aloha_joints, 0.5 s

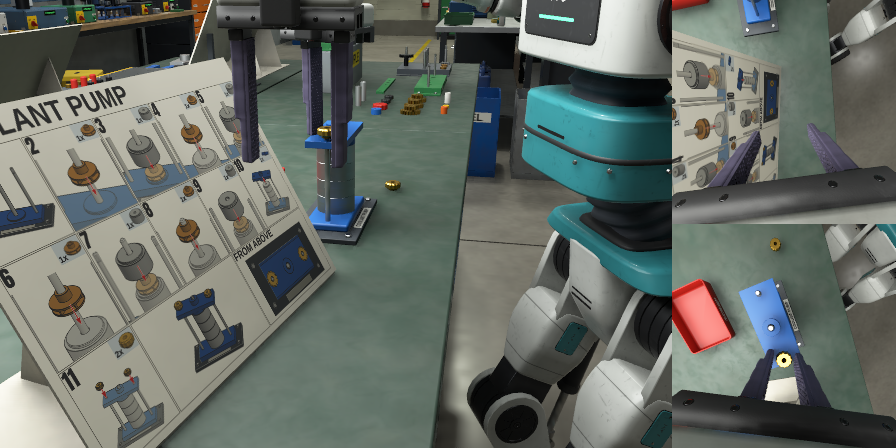R joints 100 13 -86 82 -81 98 -147, 467 -15 159, 0 0 -100, -62 78 0, 35. L joints 113 37 -103 74 -73 96 -76, 543 248 196, 0 0 -100, -92 38 -1, 80. Torso joints 354. Base. Camera 613 889 363, -16 -92 -36, -98 17 0
[1.970, 0.640, -1.789, 1.296, -1.270, 1.676, -1.324, 0.62, 1.750, 0.219, -1.499, 1.439, -1.408, 1.704, -2.574, 0.27, 0.354, 0.000, 0.000, 0.000]

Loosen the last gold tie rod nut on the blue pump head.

[1.970, 0.640, -1.789, 1.296, -1.270, 1.676, -1.324, 0.62, 1.778, 0.221, -1.537, 1.438, -1.379, 1.675, -1.573, 0.27, 0.354, 0.000, 0.000, 0.000]
